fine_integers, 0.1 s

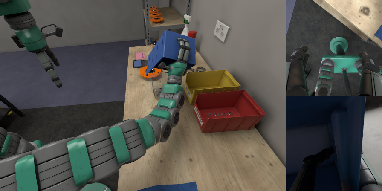R 885 -16 1254, 58 45 68, -10 -79 61, 0, tips 0 -7 144, 12 5 146, -12 7 146. L 417 130 1251, 0 0 -100, -6 -100 0, 126, tips 0 75 145, 12 -74 147, -12 -74 147. Camera 458 -369 1484, 38 61 -70, 81 -59 -8
88497,-1550,125424,7923,8423,26125,0,0,-684,14398,1152,547,14603,-1151,745,14592,41671,12977,125056,31401,-916,3,12610,0,7515,14544,1152,-7410,14652,-1152,-7410,14652

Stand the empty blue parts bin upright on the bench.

88364,-1451,125678,7949,8956,25848,55,0,1935,12793,1152,-1506,13453,-1151,-2312,12527,41671,12966,125057,31401,-917,5,12610,0,7515,14544,1152,-7410,14652,-1151,-7410,14652
